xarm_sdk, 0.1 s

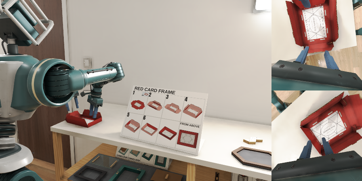R 491 0 859, -10 14 -98, 33 94 10, 35. L 487 171 879, 5 -20 -98, -93 36 -12, 53. Base. Camera -461 -854 1287, 85 48 -21, 50 -87 1
right.set_servo_cartesian([490.8, -0.2, 858.8, 174.0, -8.2, 161.4])
right.set_gripper_position(274)
left.set_servo_cartesian([486.9, 170.9, 878.9, -172.9, -9.7, -112.4])
left.set_gripper_position(411)
base.move(0.0, 0.0, 0.0)

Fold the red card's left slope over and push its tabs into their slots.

right.set_servo_cartesian([490.9, 5.0, 856.6, 172.5, -12.2, 153.2])
left.set_servo_cartesian([487.5, 180.3, 878.8, -169.9, -9.8, -122.4])
left.set_gripper_position(180)
base.move(0.1, -0.1, 0.0)
